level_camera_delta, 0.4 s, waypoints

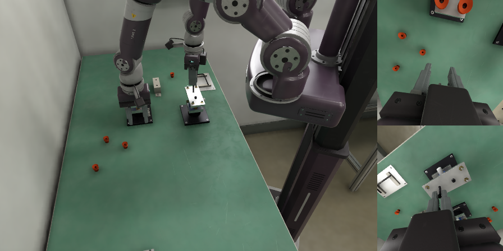R 14 581 870, 0 100 0, -16 0 -99, 9. L -171 607 685, 0 100 0, 98 0 19, 40. Base. Camera 1554, 0 68 73, 100 1 0

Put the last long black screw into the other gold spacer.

R500502500500500500491 L500500500500500500500 B500500500
